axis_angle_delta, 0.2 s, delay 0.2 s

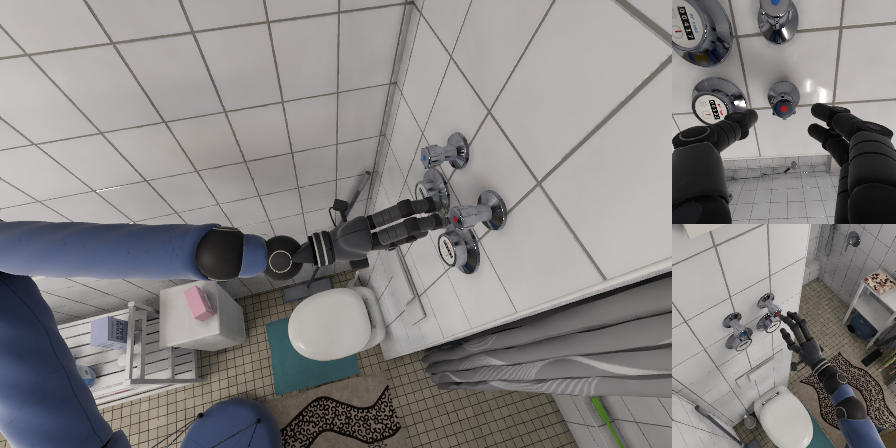R 423 -867 1674, 0 -100 0, -13 0 99, 69, tips 0 -46 177, 15 45 178, -15 45 178. Camera 226 -644 2152, 44 -12 -89, -25 -97 1

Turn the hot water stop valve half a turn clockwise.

position: -0.1 -5.0 -0.1; rotation: -0.50 0.34 0.80 0.6; gripper: 3.3; thumb: 0.0 2.0 0.0; index: 0.0 -1.9 0.0; middle: 0.0 -1.9 0.0
